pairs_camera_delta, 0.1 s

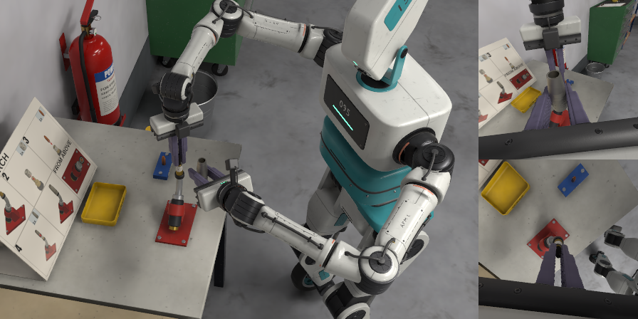R -163 -1 1771, -3 68 73, 88 -33 35, 10. L -101 30 1648, -46 -30 83, 87 -35 36, 26. Base. Camera 1516, 3 -68 -73

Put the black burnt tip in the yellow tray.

R: position x=+1 y=+0 z=-1 rotation rx=+0.9 ry=-18.4 rz=-19.7 grip=-10 | L: position x=+1 y=+0 z=-1 rotation rx=+0.0 ry=+0.0 rz=+0.1 grip=-26 | base forward=+0 left=+0 turn_left=+0.0
